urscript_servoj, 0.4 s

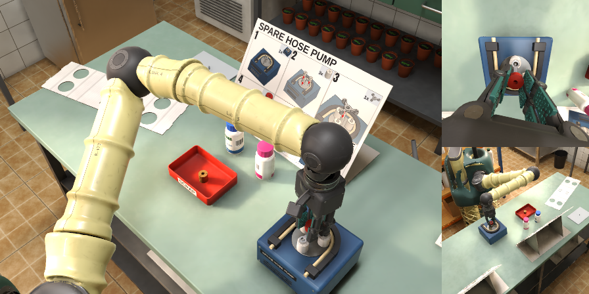R joints 110 18 -115 120 64 -95 109, 157 -723 154, 0 0 -100, 95 30 0, 26. Torso joints 455. Camera -319 -485 956, 67 -9 -74, -19 -98 -5
servoj([1.9282, 0.3069, -2.0021, 2.0975, 1.1148, -1.6571, 1.9101])
rq_move(196)
set_torso([0.455])

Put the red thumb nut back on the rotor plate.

servoj([1.9283, 0.3066, -2.0012, 2.0983, 1.1143, -1.6564, 1.9099])
rq_move(165)
